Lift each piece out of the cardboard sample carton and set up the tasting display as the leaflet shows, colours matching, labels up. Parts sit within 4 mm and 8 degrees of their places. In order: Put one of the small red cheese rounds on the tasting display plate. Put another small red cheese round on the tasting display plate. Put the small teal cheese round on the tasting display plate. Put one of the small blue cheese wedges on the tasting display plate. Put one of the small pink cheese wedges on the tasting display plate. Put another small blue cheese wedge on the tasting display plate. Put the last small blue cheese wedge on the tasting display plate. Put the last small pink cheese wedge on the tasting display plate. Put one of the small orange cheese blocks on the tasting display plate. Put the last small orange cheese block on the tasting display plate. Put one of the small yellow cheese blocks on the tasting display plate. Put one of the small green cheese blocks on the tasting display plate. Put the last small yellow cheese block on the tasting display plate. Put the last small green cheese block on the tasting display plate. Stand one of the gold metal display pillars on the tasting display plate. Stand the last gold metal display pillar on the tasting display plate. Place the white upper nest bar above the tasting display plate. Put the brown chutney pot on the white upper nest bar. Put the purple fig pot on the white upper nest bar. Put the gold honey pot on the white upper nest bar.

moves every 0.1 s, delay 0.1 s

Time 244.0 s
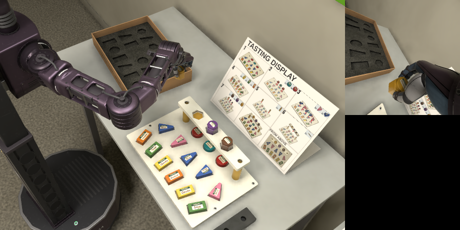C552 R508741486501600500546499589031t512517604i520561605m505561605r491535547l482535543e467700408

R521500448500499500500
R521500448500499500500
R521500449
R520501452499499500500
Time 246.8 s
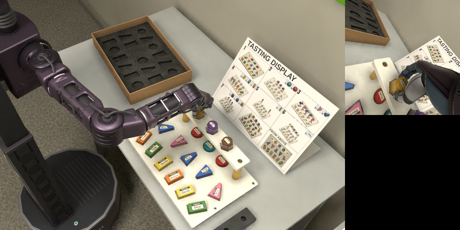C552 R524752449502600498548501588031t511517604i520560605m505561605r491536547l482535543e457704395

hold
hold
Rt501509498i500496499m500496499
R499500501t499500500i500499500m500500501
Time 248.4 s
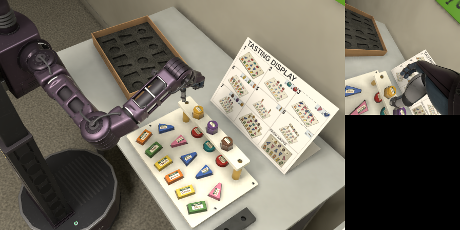C552 R513725447503600498548500588057t513504605i520574605m505574605r492534555l482533549e452703391

hold
hold
hold
hold
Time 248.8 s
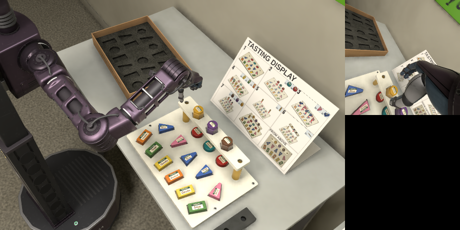C552 R512725447503600498548500588057t513504605i520574605m505574605r492534555l482533549e451703390

hold
hold
hold
hold
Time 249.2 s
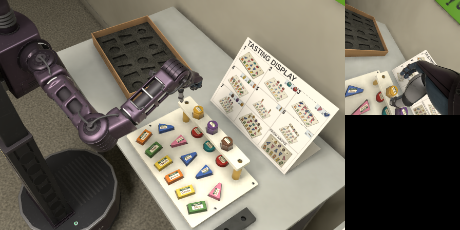C552 R512725447503600498548501588057t513504605i520574605m505574605r492534555l482533549e451703390

hold
hold
hold
hold
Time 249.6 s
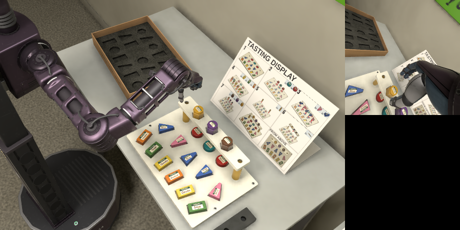C552 R512725447503600498548501588057t513504605i520574605m505574605r492534555l482533549e451703390

done
